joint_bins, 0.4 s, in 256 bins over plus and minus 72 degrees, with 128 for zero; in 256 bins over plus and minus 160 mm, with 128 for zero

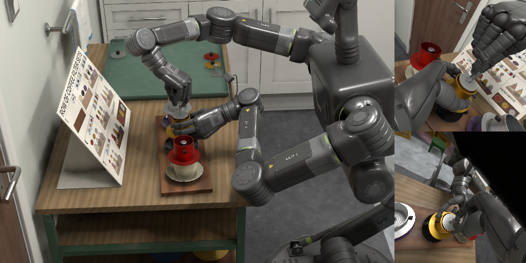R joints 112 21 -93 60 133 -114 -113, 511 -131 191, -1 1 -100, -94 33 1, 5, tips 15 32 124, 16 59 125, 6 45 63, -11 42 56, -22 42 51. L joints 67 -4 -82 103 -16 -110 154, 509 -130 119, 75 -51 -41, -56 -83 0, 55, tips 15 -11 125, 24 -80 126, 6 -80 125, -10 -40 65, -21 -40 59. Torso joints 177. Base. Camera 564 1388 1099, -6 -83 -56, -100 8 -2

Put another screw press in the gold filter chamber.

125 129 128 130 126 130 127 0 128 128 128 128 128 128 128 128 128 128 128 128 128 128 128 128 128 128 128 128 128 128 135 128 128 128 128 128 128 128 128 128 128 128 128 128 128 128 128 128 128 128
